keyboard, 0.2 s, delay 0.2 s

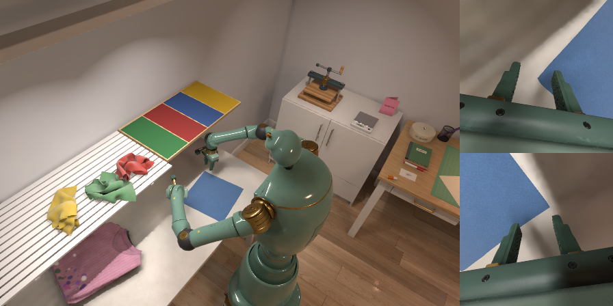R -17 1455 1346, -7 100 -5, -60 0 80, 46. L -175 1455 1116, -4 82 58, 100 0 6, 47. Base. Camera 2302, 5 70 71, 100 -8 0

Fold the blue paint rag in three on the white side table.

R> d29 r16 s4 q1 L> d23 r15 s14 k6 e3
